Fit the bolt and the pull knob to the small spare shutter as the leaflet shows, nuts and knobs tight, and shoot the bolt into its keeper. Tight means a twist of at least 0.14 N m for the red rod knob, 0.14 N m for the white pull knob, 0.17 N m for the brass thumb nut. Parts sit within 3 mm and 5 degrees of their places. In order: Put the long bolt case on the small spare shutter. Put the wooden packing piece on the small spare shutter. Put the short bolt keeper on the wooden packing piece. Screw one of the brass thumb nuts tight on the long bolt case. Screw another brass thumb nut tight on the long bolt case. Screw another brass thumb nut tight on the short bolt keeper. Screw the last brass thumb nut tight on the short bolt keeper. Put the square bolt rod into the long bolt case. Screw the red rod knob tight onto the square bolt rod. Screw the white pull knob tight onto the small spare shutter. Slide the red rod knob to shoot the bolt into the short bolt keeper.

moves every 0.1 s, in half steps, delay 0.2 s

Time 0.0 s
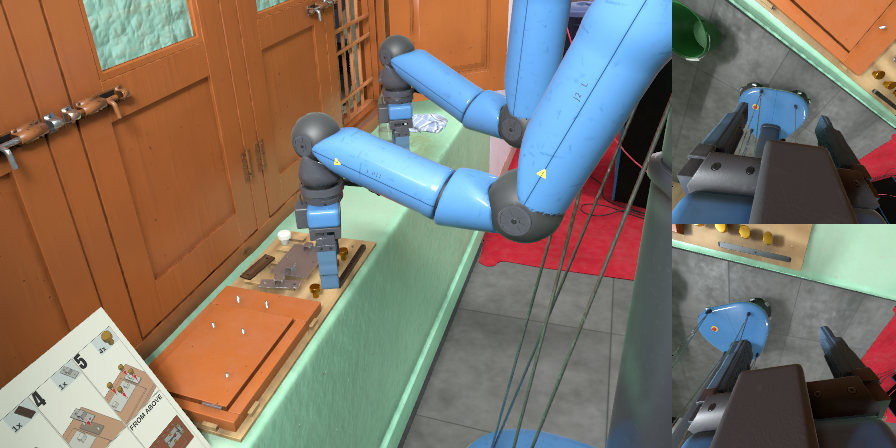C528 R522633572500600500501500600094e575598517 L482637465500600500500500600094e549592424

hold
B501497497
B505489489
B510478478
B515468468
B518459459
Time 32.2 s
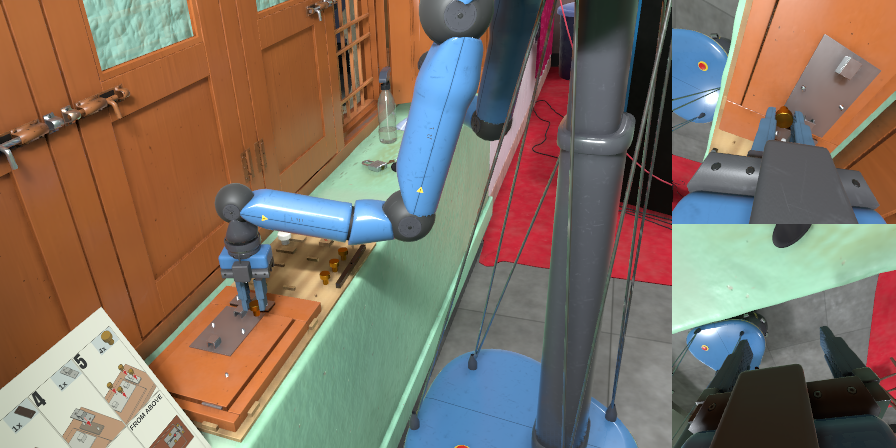C528 R555668684500600500547500588094e582630612 L437679498501600500400501495023e516630496

L484504482499476502500
L494500493
hold
hold
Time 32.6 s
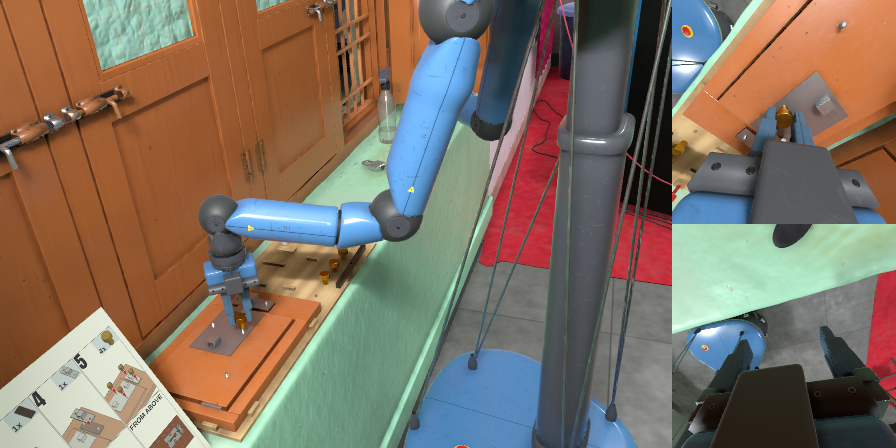C528 R555668684500600500547500588094e582630612 L432680493500600500404500473023e512629495

L500502504
L499504506501500498500
L500506504
L502508501
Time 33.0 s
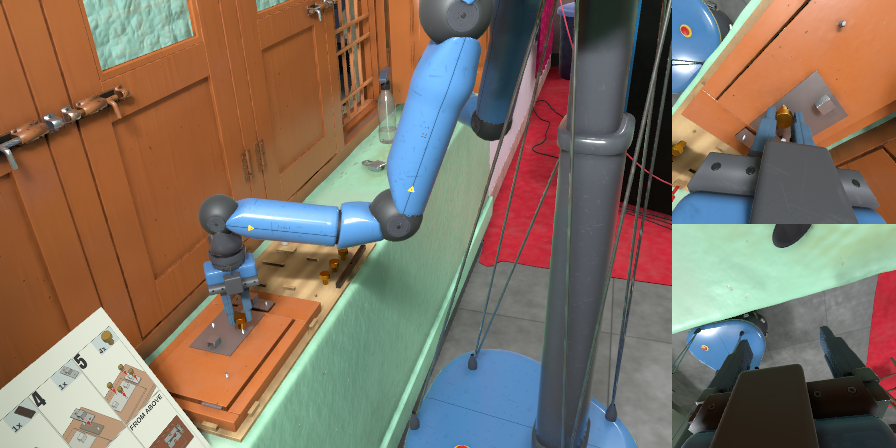C528 R555668684500600500547500588094e582630612 L432681494500600500404500474023e512629495

L502510501
L500510500500508500500
L500506500500550500500
L502504501500594500500
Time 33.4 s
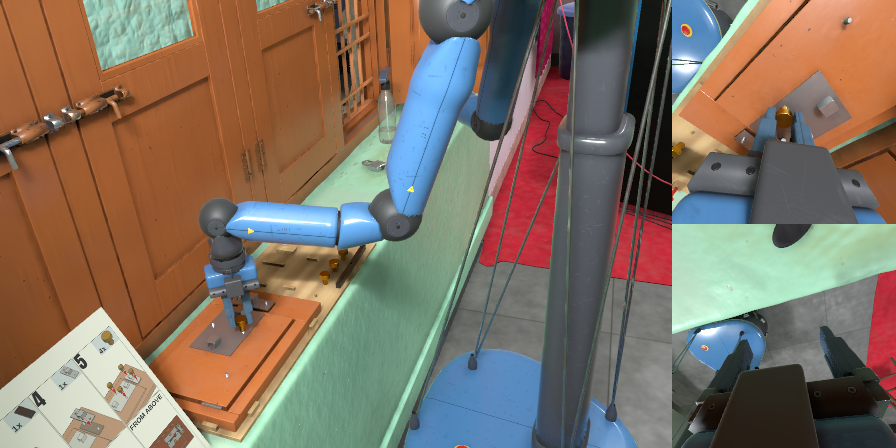C528 R555668684500600500547500588094e582630612 L432683494500600500403500476023e512629495

L501504503500614500500
L501504503500618500500
L501504503502620501500
L502504501502620501500
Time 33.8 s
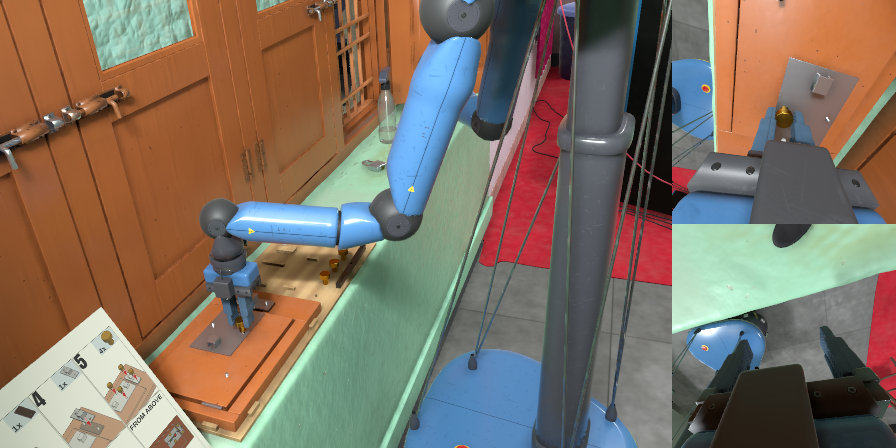C528 R555668684500600500547500588094e582630612 L433683494500600500414500551023e512629495

L502504501500620500500
L502504501500618500500
L502502501500618500500
L502502501500620500500
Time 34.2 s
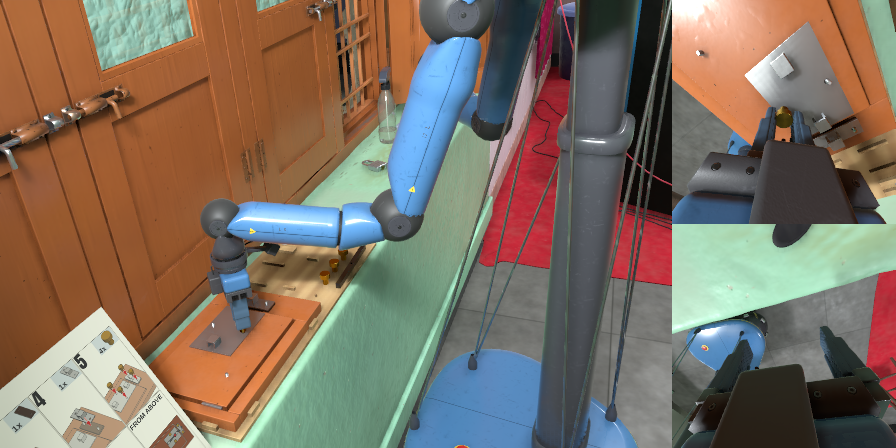C528 R555668684500600500547500588094e582630612 L433683494500600500487500599023e513629495

L502504501501620498500
L501504503501620498500
L501504503500620500500
L501504503500620500500
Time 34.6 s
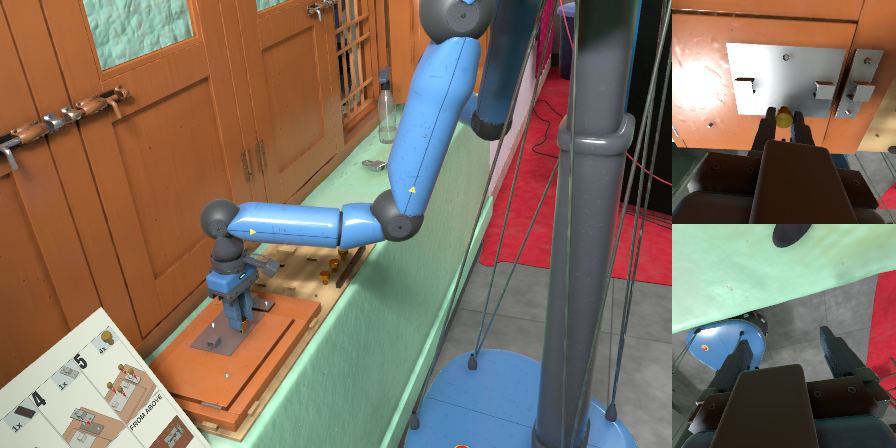C528 R555668684500600500547500588094e582630612 L433683493500600500569500572023e512629495

L501504503500618500500
L502504501500618500500
L502504501501620498500
L501504503501620498500
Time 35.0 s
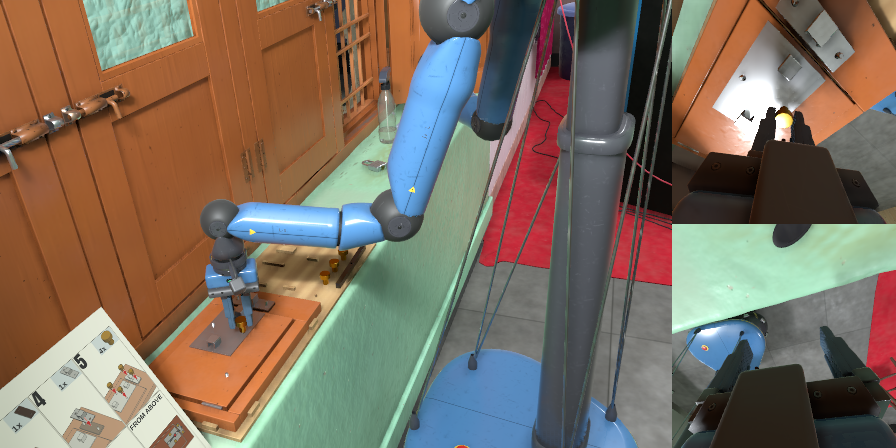C528 R555668684500600500547500588094e582630612 L432683493500600500600500491023e512629495

L501504503500618500500
L501504503500610500500
L502504501501570498500
L502504501501526498500
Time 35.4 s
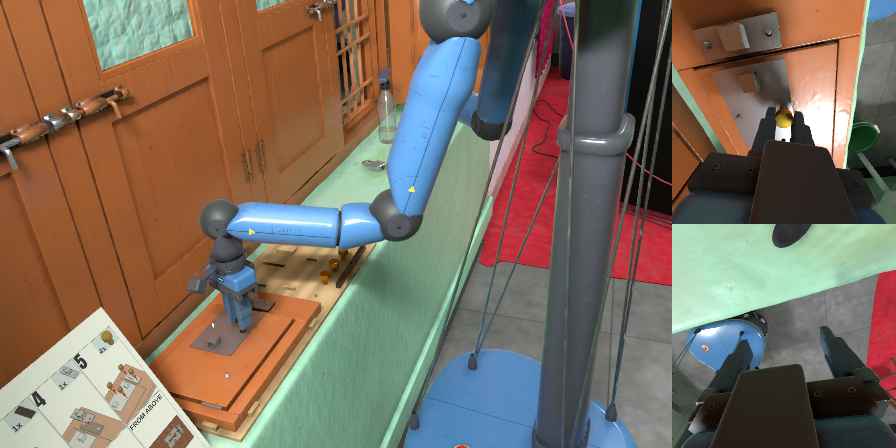C528 R555668684500600500547500588094e582630612 L432683493500600500557500418023e512629495

hold
hold
L502504501500500500515
L502504501500500500507
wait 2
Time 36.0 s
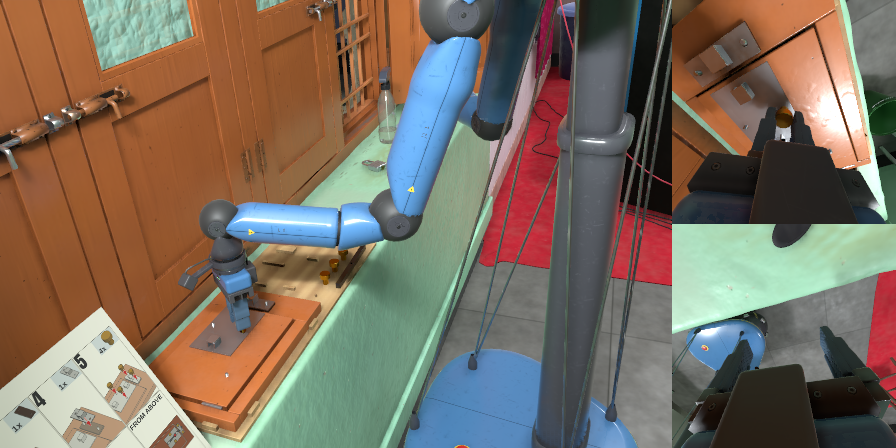C528 R555668684500600500547500588094e582630612 L432683493500600500548500412023e512629495

hold
hold
L500498500500492500500
L500498500500450500500
